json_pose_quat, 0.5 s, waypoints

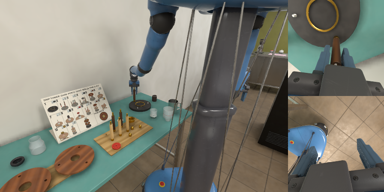R 296 -446 174, 0 0 -100, 0 -100 0, 94. L 615 342 114, 0 0 -100, -2 100 0, 29. Base. Camera -678 364 662, 91 -8 -41, -8 -100 1
{"right": {"position": [0.296, -0.446, 0.174], "rotation": [0.000, 1.000, -0.001, 0.000], "gripper": 0.094}, "left": {"position": [0.615, 0.342, 0.114], "rotation": [0.001, 0.010, -1.000, 0.001], "gripper": 0.029}, "base": [0.000, 0.000, 0.000]}

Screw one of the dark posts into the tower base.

{"right": {"position": [0.295, -0.446, 0.174]}, "left": {"position": [0.614, 0.342, 0.113], "rotation": [0.001, -0.008, -1.000, 0.000], "gripper": 0.000}}
